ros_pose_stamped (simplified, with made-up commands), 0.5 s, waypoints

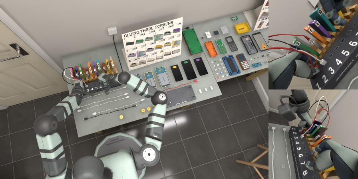R 558 -75 125, -10 14 -98, 82 57 0, 13, tips 12 22 104, 13 58 105, 6 37 63, -8 34 55. L 589 67 85, 5 3 -100, -100 4 -5, 0, tips 14 -33 104, 14 -46 105, 6 -38 52, -8 -36 47. Base. Camera 175 -150 1253, 25 -10 -96, -28 -96 2
right_pose: {position: {x: 0.5583, y: -0.0753, z: 0.1252}, orientation: {x: -0.463, y: -0.882, z: -0.040, w: 0.077}}
right_gripper: {position: 0.0131}
right_thumb: {thumb_x: 0.0123, thumb_y: 0.0215, thumb_z: 0.1041}
right_index: {index_x: 0.0128, index_y: 0.0579, index_z: 0.1050}
right_middle: {middle_x: 0.0055, middle_y: 0.0367, middle_z: 0.0625}
right_ring: {ring_x: -0.0082, ring_y: 0.0343, ring_z: 0.0549}
left_pose: {position: {x: 0.5891, y: 0.0673, z: 0.0853}, orientation: {x: -0.692, y: 0.722, z: -0.007, w: 0.030}}
left_gripper: {position: 0.0000}
left_thumb: {thumb_x: 0.0143, thumb_y: -0.0327, thumb_z: 0.1038}
left_index: {index_x: 0.0137, index_y: -0.0461, index_z: 0.1046}
left_middle: {middle_x: 0.0056, middle_y: -0.0378, middle_z: 0.0524}
left_ring: {ring_x: -0.0082, ring_y: -0.0357, ring_z: 0.0468}
base: {forward: 0.0000, left: 0.0000, turn_left: 0.000}

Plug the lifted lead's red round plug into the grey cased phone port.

right_pose: {position: {x: 0.5596, y: -0.0749, z: 0.1244}, orientation: {x: -0.463, y: -0.882, z: -0.039, w: 0.078}}
right_gripper: {position: 0.0132}
right_thumb: {thumb_x: 0.0123, thumb_y: 0.0224, thumb_z: 0.1041}
right_index: {index_x: 0.0125, index_y: 0.0571, index_z: 0.1050}
right_middle: {middle_x: 0.0057, middle_y: 0.0362, middle_z: 0.0623}
right_ring: {ring_x: -0.0082, ring_y: 0.0343, ring_z: 0.0550}
left_pose: {position: {x: 0.5888, y: 0.0726, z: 0.0821}, orientation: {x: -0.692, y: 0.721, z: -0.002, w: 0.028}}
left_thumb: {thumb_x: 0.0165, thumb_y: -0.0596, thumb_z: 0.0898}
left_index: {index_x: 0.0197, index_y: -0.0192, index_z: 0.0897}
left_ring: {ring_x: -0.0082, ring_y: -0.0357, ring_z: 0.0467}
base: {forward: 0.0000, left: -0.0001, turn_left: 0.000}
